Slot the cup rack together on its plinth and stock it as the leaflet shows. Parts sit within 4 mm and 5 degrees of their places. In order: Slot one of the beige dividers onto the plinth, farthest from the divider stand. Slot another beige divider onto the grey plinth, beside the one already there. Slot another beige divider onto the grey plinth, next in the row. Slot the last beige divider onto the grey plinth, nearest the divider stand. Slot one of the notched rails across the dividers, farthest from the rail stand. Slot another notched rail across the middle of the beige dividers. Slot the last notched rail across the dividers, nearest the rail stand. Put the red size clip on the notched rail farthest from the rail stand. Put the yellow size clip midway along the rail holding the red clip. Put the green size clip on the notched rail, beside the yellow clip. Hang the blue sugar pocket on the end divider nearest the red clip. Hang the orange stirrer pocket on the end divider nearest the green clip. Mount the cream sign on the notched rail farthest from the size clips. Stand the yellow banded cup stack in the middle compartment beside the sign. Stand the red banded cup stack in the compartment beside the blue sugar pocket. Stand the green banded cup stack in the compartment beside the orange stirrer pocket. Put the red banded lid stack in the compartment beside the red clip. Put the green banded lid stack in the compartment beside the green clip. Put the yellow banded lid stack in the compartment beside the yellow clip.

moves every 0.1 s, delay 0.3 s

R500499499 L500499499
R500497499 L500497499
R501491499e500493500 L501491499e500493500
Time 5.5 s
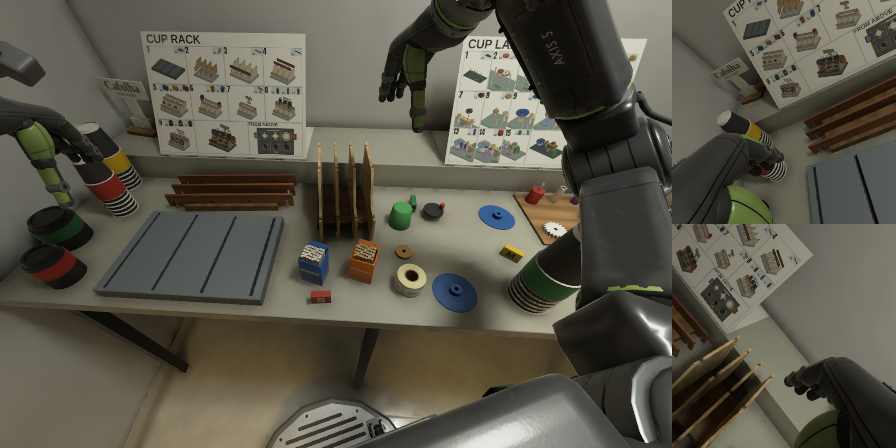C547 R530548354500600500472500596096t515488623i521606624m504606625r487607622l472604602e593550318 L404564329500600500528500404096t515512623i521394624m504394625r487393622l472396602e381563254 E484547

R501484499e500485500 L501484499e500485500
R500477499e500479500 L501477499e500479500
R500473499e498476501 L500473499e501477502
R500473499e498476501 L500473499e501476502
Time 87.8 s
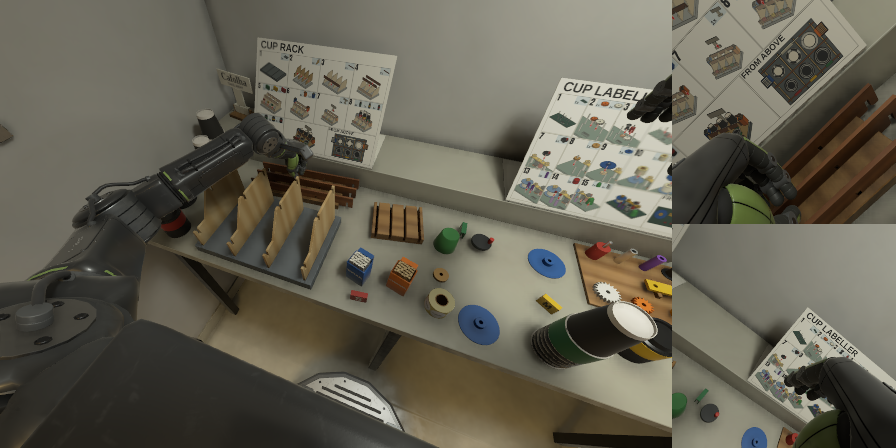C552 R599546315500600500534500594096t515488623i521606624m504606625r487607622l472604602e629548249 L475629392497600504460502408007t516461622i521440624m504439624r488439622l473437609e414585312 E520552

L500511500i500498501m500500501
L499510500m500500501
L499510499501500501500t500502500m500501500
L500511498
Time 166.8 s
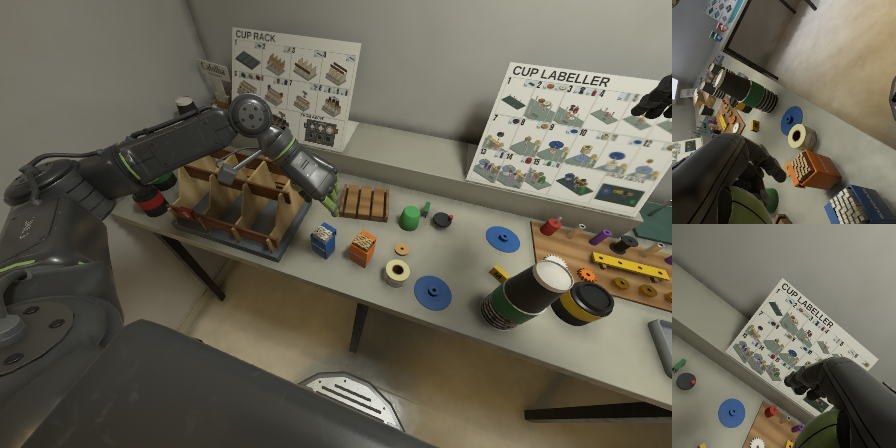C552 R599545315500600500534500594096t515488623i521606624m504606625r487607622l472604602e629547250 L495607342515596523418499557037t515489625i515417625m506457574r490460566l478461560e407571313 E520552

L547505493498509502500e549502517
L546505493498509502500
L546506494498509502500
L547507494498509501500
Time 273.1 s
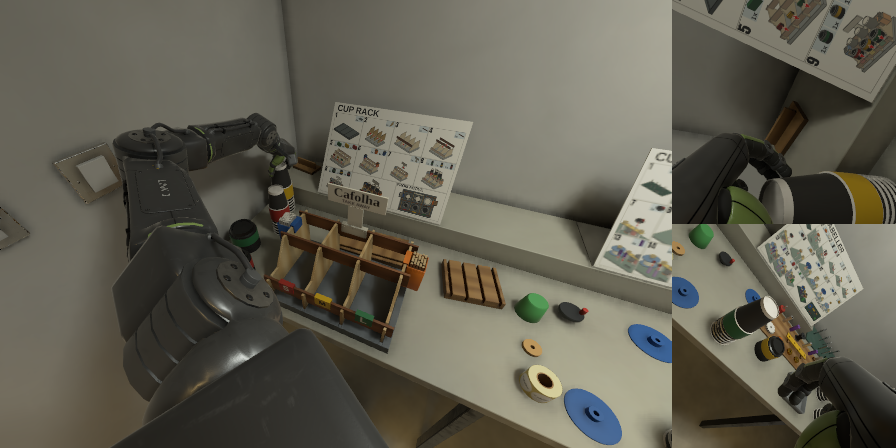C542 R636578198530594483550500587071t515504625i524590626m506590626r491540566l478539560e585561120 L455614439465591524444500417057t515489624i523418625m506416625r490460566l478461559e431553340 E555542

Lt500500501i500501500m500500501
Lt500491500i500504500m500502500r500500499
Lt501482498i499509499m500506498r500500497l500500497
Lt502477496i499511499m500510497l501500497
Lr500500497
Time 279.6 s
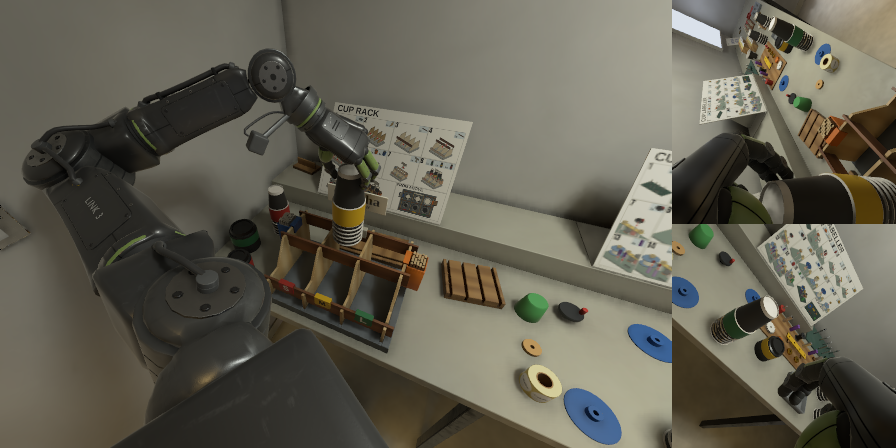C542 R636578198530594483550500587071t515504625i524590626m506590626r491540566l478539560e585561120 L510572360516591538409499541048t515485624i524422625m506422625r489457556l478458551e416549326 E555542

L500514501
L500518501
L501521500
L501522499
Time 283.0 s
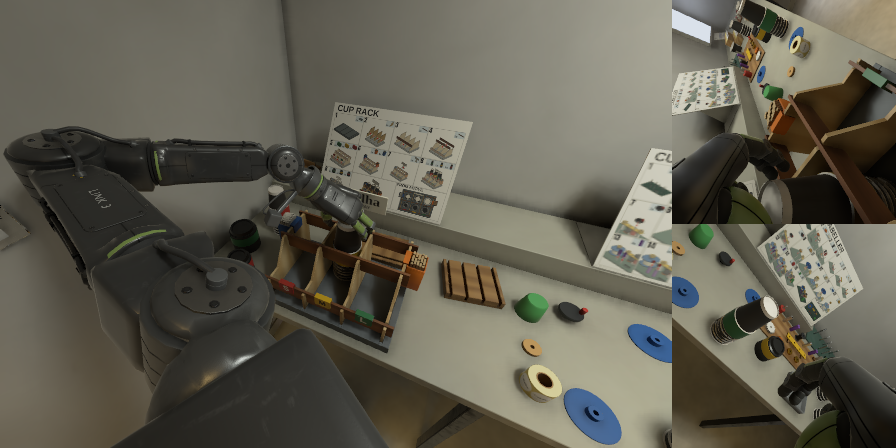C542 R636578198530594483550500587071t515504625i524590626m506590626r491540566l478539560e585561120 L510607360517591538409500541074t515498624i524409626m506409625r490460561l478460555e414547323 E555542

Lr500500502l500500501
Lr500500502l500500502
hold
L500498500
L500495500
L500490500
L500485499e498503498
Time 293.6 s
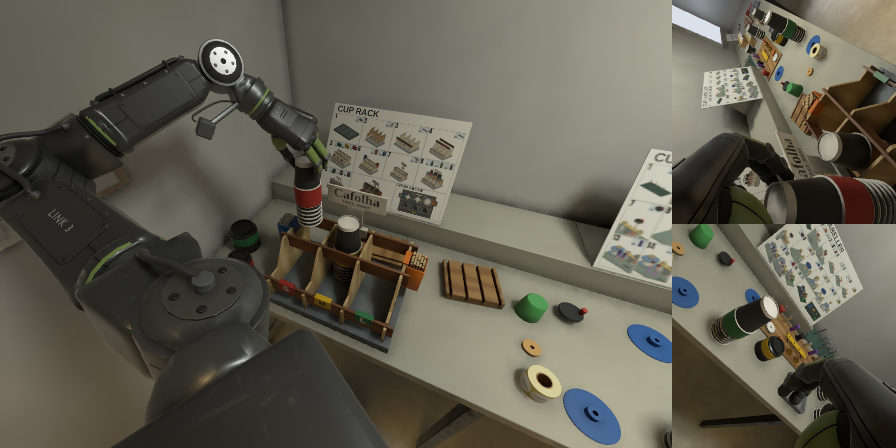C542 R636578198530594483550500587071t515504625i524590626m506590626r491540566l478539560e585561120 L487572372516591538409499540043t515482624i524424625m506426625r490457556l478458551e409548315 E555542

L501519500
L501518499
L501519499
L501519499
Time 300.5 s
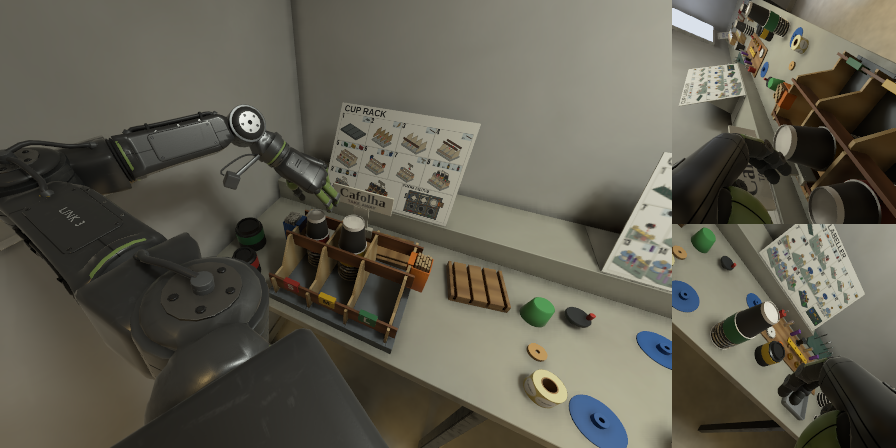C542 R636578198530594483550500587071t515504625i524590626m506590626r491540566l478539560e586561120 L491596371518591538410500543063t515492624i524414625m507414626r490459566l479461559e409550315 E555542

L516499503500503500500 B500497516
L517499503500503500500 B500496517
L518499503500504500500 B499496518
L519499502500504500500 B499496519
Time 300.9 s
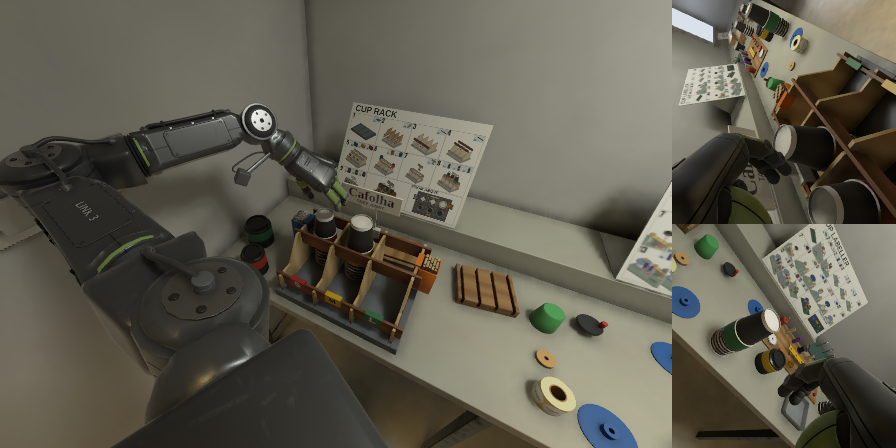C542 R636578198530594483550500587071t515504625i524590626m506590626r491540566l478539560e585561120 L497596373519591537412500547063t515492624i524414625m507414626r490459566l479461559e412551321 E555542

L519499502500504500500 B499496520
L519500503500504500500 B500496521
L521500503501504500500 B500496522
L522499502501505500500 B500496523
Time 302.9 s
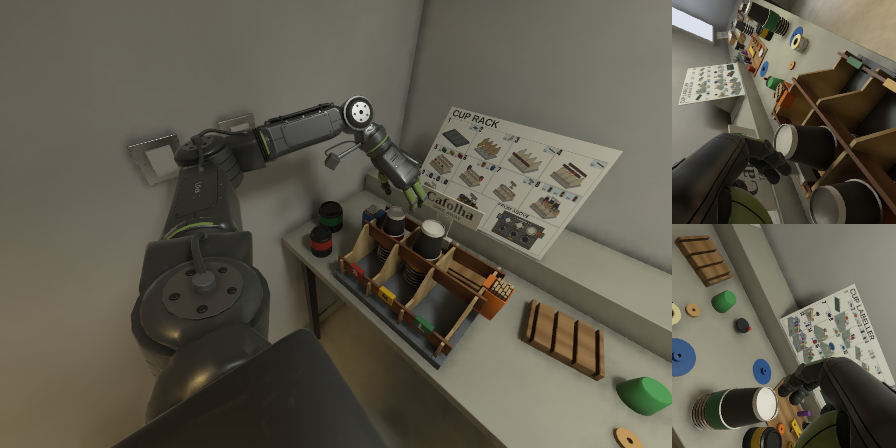C542 R636579198530594483550500587071t515504625i524590626m506590626r491540566l478539560e585561120 L544596375530591528433499574063t515492624i524414625m507414626r490459566l479461559e449560349 E555542

L519500496500504500500 B500496521
L518500496501504500500 B500496520
L517499496501504500500 B499496519
L515498495500504500500 B499496518
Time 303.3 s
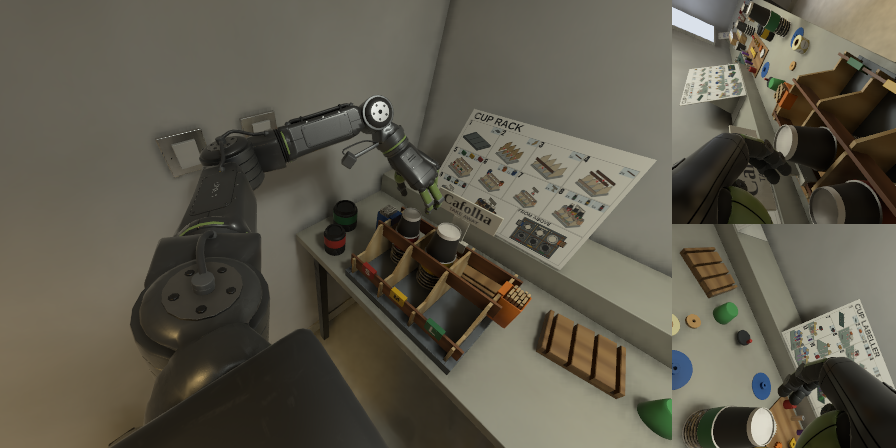C542 R636578198530594483550500587071t515504625i524590626m506590626r491540566l478539560e585561120 L553596373532591526438500578063t515492624i524414625m507414626r490459566l479461559e458562352 E555542

L514498494500503500500 B500497517
L513499495500503500500 B500497516
L513500496500503500500 B500497515
L511499497500502499500 B499497513
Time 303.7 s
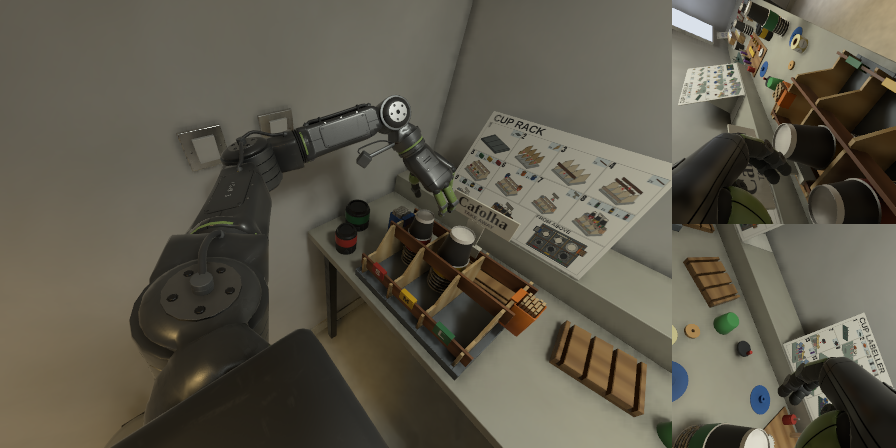C542 R636579198530594483550500587071t515504625i524590626m506590626r491540566l478539560e585561120 L560596371533591524443499582063t515492624i524414625m507414626r490459566l479461559e466562353 E555542

L510498496500502499500 B499498512
L508499496500502500500 B500498511
L507499497500502500500 B500498509
L507500498 B500498508
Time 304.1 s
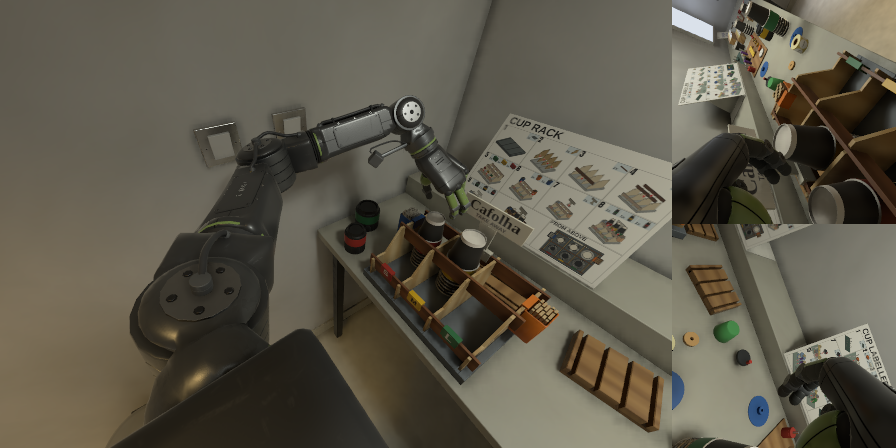C542 R636579198530594483550500587071t515504625i524590626m506590626r491540566l478539560e584561120 L566596370535591523446500584063t515492624i524414625m507414626r490459566l479461559e471563354 E555542

L505499498500501500500 B500499506
L503498498 B500499505
L501499498500501500500 B500499503
L500499499
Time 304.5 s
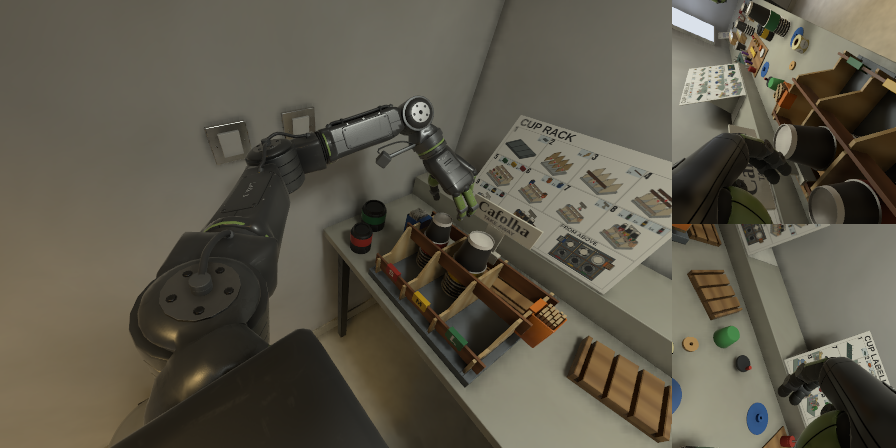C542 R636579198530594483550500587071t515504625i524590626m506590626r491540566l478539560e585561120 L570596369535591521448500586063t515492624i524414625m507414626r490459566l479461559e475563354 E555542

hold
hold
hold
E494501
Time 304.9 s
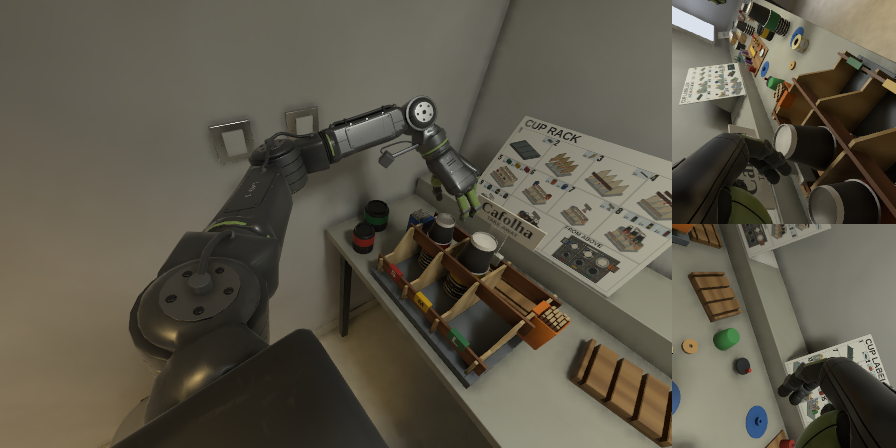C542 R636579198530594483550500587071t515504625i524590626m506590626r491540566l478539560e584561120 L571596368535591521449500586063t515492624i524414625m507414626r490459566l479461559e477563354 E555542

E473504
E440510
E407516
E382520
E373521
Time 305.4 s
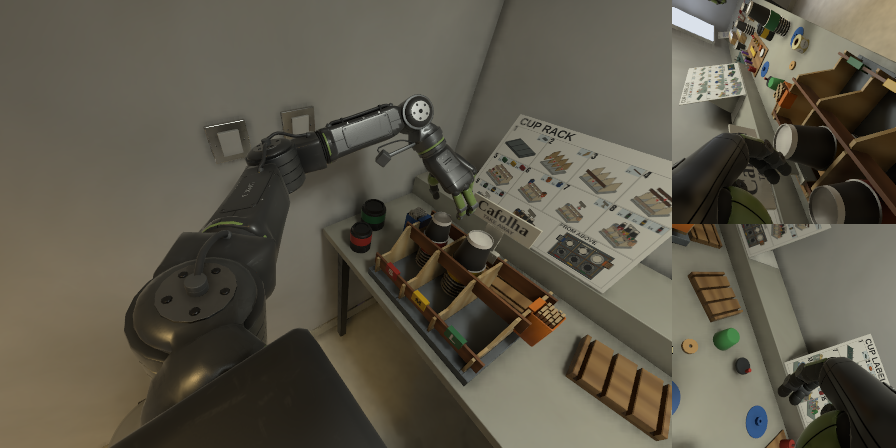C542 R636578200530594484548500587071t515504625i524590626m506590626r491540566l478539560e586561121 L569596369535591521448500586063t515492624i524414625m507414626r490459566l479461559e475563354 E554542

E380520
E403516
E439511
hold
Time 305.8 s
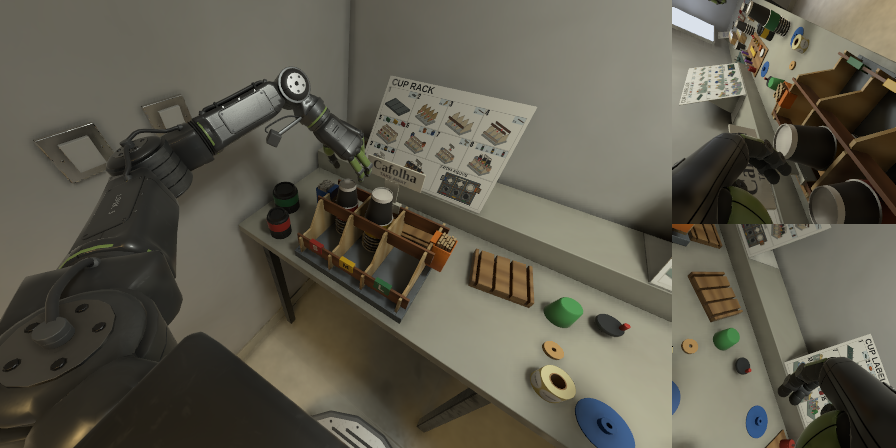C546 R635577262534594499505500600071t515504625i524590626m506590626r491540566l478539560e625559169 L500594384522591535416500554063t515492624i524414625m507414626r490459566l479461559e423562328 E528547

hold
hold
L500499499
hold
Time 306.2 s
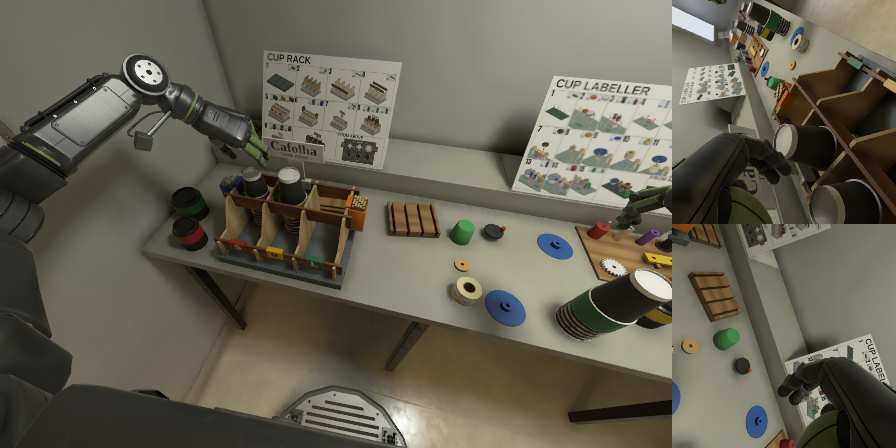C549 R618576302533594509473500596071t515504625i524590626m506590626r491540566l478539560e637558210 L451593375510591540403500524063t515492624i524414625m507414626r490459566l479461559e395560298 E509550

hold
R502500499t500495500i500505500m500505500
R505502498
R510505498500500499500
R516508498501500498500
R522512498501500497500
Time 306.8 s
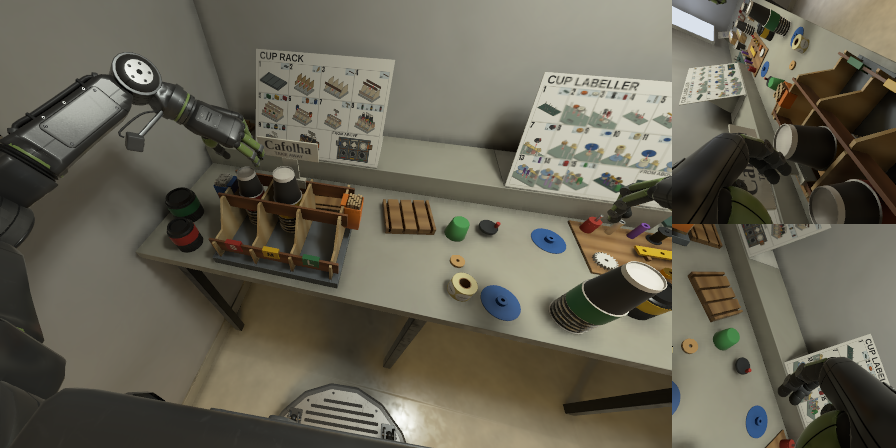C550 R616576304533594510471500596073t515503625i524591626m506591626r491540566l478539560e638558213 L448593374509591540402500522063t515492624i524414625m507414626r490459566l479461559e393560295 E508550

R527515497501500497500
R531517497501500497500
R531517497501500496500
R526518497501500497500e496511490
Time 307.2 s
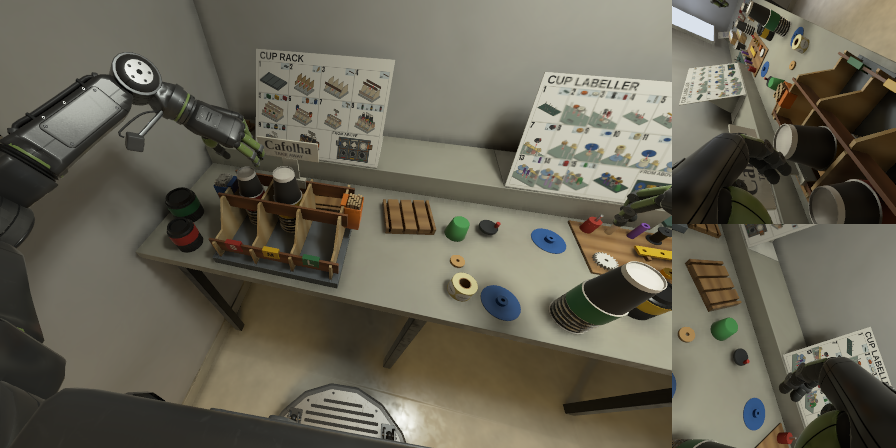C550 R623579304535593511471500596081t515498625i524594626m506595626r491540566l478539560e637561210 L448593374509591540402500522063t515492624i524414625m507414626r490459566l479461559e393560295 E508550

R519518498501500498500
R512517498
R507516498501500499500
R503517498
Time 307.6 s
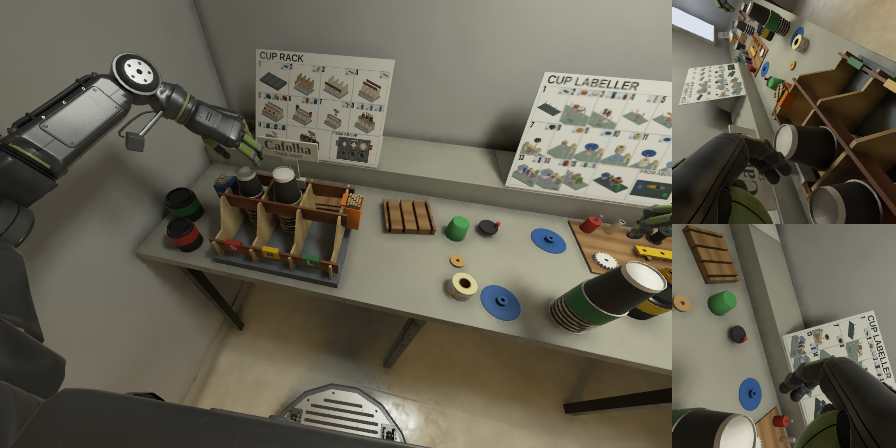C550 R636587303539591512471500596081t515498625i524595626m506595626r491540566l478539560e635565204 L448593374509591540402500522063t515492624i524414625m507414626r490459566l479461559e393560295 E508550

R501517498
R500517499500500499500
R500517499
R499517499e498504498
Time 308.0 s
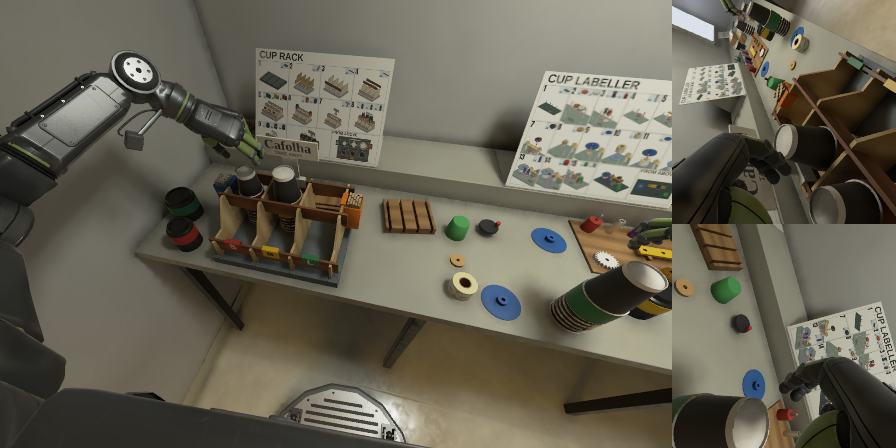C550 R640595303540591513470500596081t515498625i524595626m506595626r491540566l478539560e634566202 L448592374509591540402500522063t515492624i524414625m507414626r490459566l479461559e393560296 E508550

R499517499
R499512500
R499508499
R499503499
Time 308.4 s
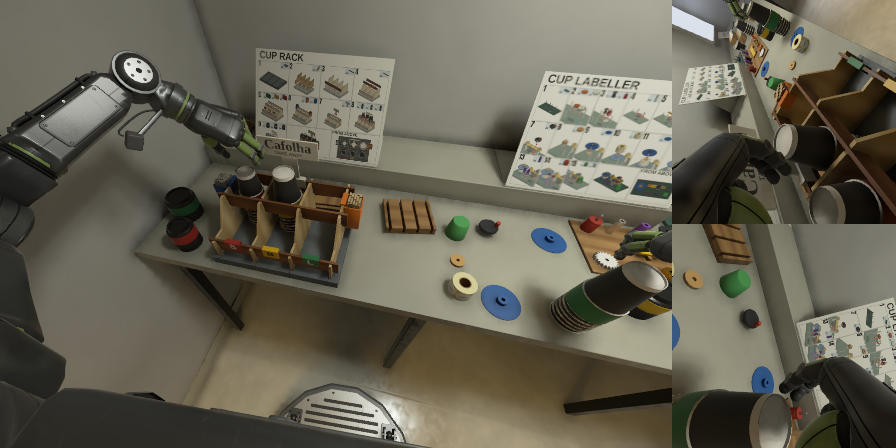C550 R640603303541591512471500596081t515498625i524595626m506595626r491540566l478539560e633567200 L448593374509591540402500522063t515492624i524414625m507414626r490459566l479461559e394560296 E508550

hold
hold
hold
hold
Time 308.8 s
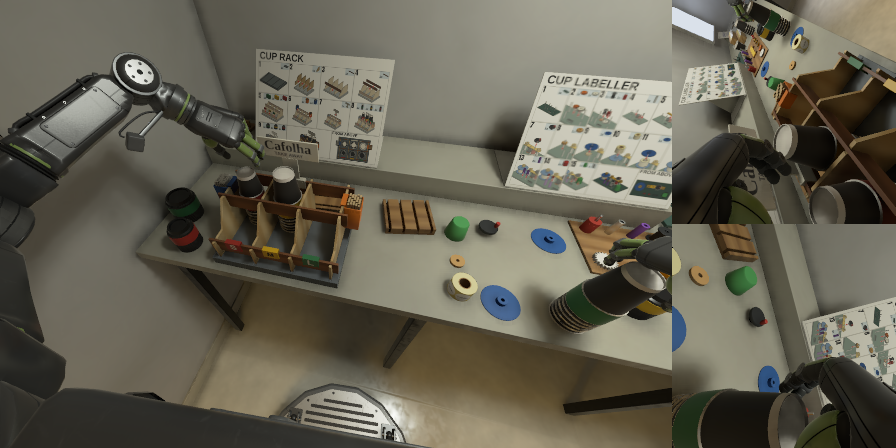C550 R640607303541590513471500596081t515498625i524595626m506595626r491540566l478539560e633568200 L448593374509591540402500522063t515492624i524414625m507414626r490459566l479461559e393560295 E508550

R499498499
R498497499
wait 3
Rt500504500i500496500m500496500
hold
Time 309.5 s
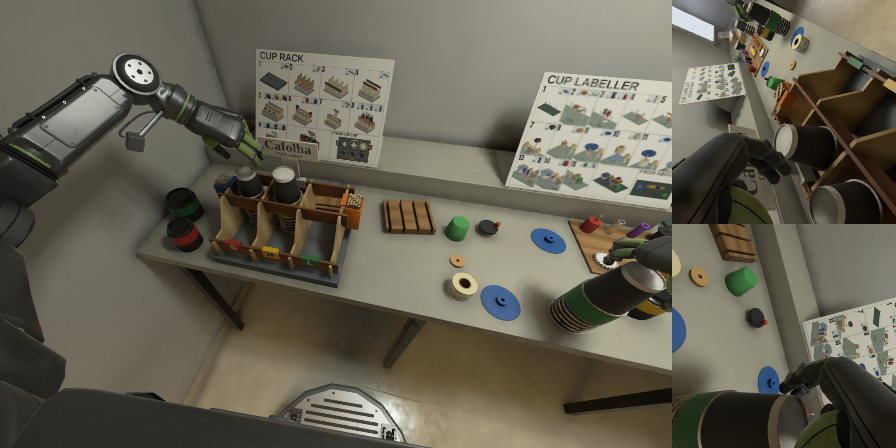C550 R640607303541590513471500596081t515498625i524595626m506595626r491540566l478539560e633568200 L448593374509591540402500522063t515492624i524414625m507414626r490459566l479461559e393560296 E508550

Rt500504500i500496500m500496500
Rt500504500i500496500m500495500
Rt500504500i500496500m500495500
Rt500504500i500496500m500495500
Rt500504500i500496500m500495500
Rt499504500i500496500m500495500
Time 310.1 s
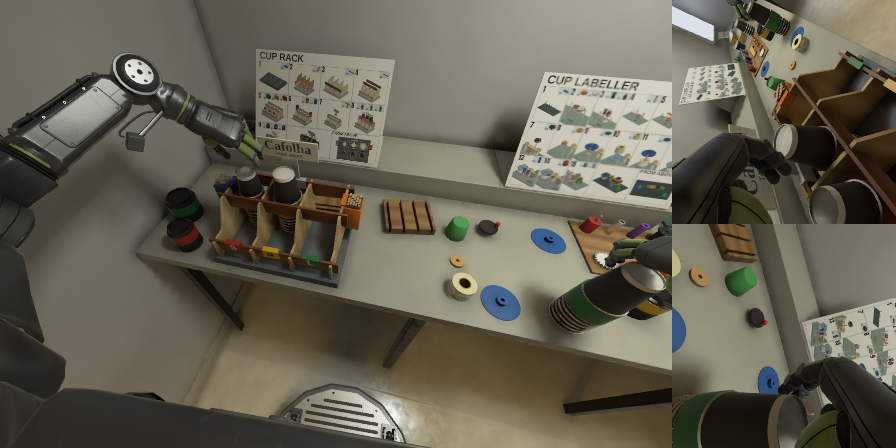C550 R640607303541590513470500596072t515503625i524590626m506590626r491540566l478539560e633568200 L448593374509591540402500522063t515492624i524414625m507414626r490459566l479461559e393560296 E508550

Rt499504500i500496500m500495500
Rt500504500i500496500m500495500
Rt500499500i500501500m500494500
Rt500507500i500497500m500497499r500500499l500500499
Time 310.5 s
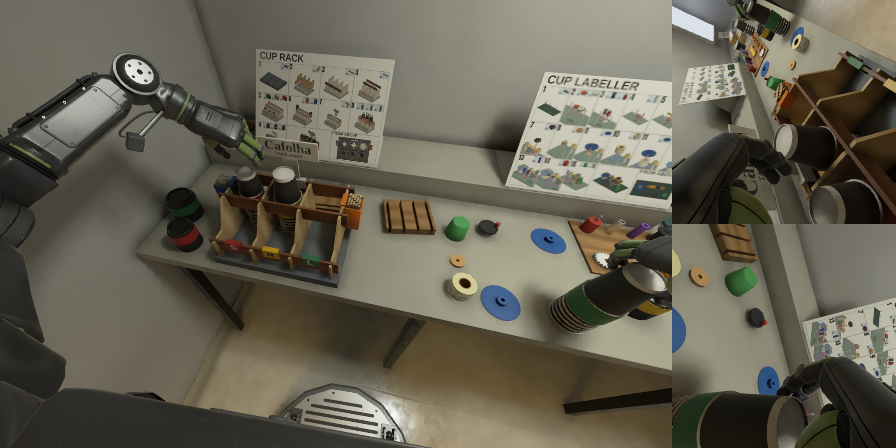C550 R640607303541590513470500596061t515508625i524585626m506583626r491540566l478539560e633568200 L448593374509591540402500522063t515492624i524414625m507414626r490459566l479461559e393560296 E508550

Rt501516498i500494499m500494498r500500497l501500497
Rt501524497i499490499m500491497
Rt501521497r500500497l501501497
Rt501522497i499487499m500487497r500500497l501500497
hold
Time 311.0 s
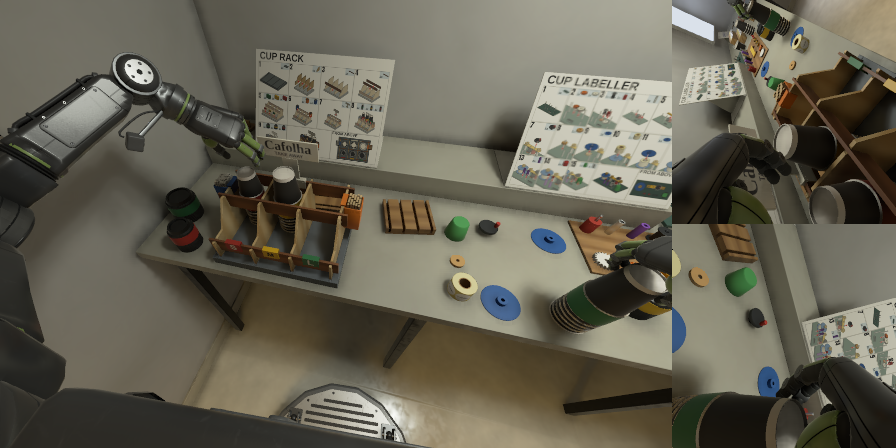C550 R640607303541590513470500596057t515509625i524583626m506580626r491540565l478539559e633568200 L448593374509591540402500522063t515492624i524414625m507414626r490459566l479461559e393560296 E508550

Rr499500497l500500498
hold
R499497499r500501497l500500498
R499493499
R499487499r500501498l500501498
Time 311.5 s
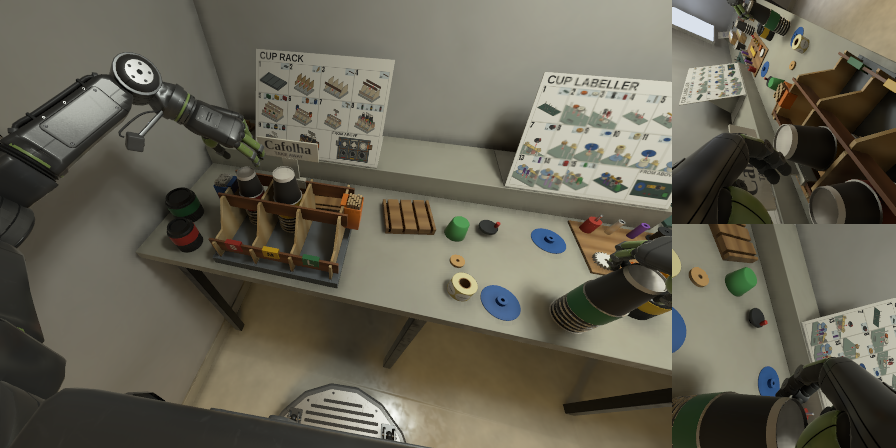C550 R640607303541590513470500596054t515512624i524582625m507579625r491540560l479539555e633568200 L448593374509591540402500522063t515492624i524414625m507414626r490459566l479461559e393560295 E508550

R499481499
R498475500
R496472500500499500500r500501499l500501499
R493471502500498500500e503498509
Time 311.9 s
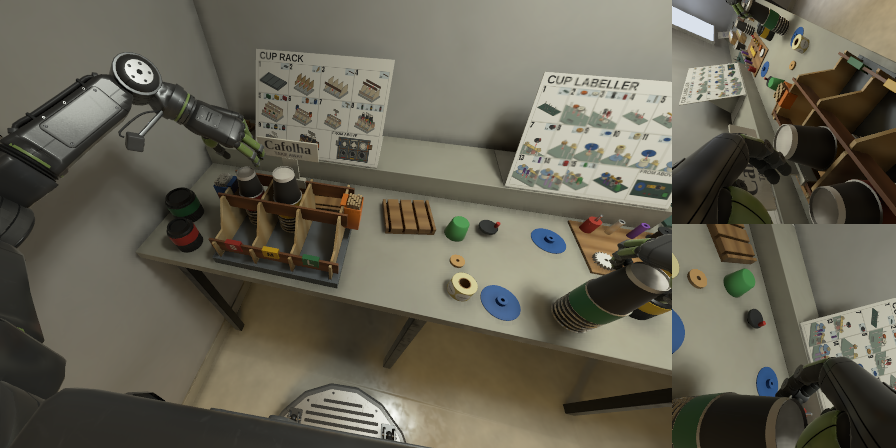C550 R639605303541591513470500596054t515512624i524582625m507579625r491541558l479540553e633568200 L448593374509591540402500522063t515492624i524414625m507414626r490459566l479461559e393560295 E508550

R488471504500497500500
R480470506500495500500t502523497r499502499
R470470509500493500500
R465469510500492500500
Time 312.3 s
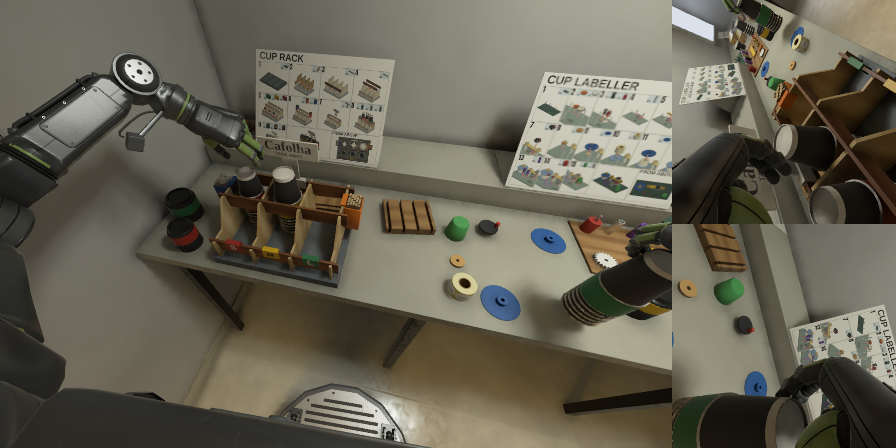C550 R638595303541590513470500595054t515512624i524581625m507579625r490541557l478541551e634567202 L448593374509591540402500522063t515492624i524414625m507414626r490459566l479461559e393560295 E508550

R463468510500491500500
R463468510500491500500
R463469511500491500500
R464470512500490500500
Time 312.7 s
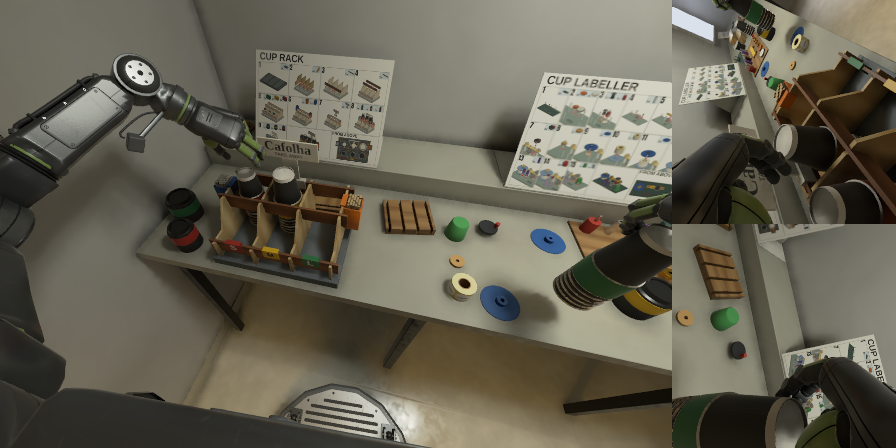C550 R627582308539590517460500592054t515512625i524581625m507579625r490543556l478541551e636561209 L448593374509591540402500522063t515492624i524414625m507414626r490459566l479461559e393560295 E508550

R464470512500490500500
R463473513500490500500
R460477514500490500500
R458482515500490500500e494471529
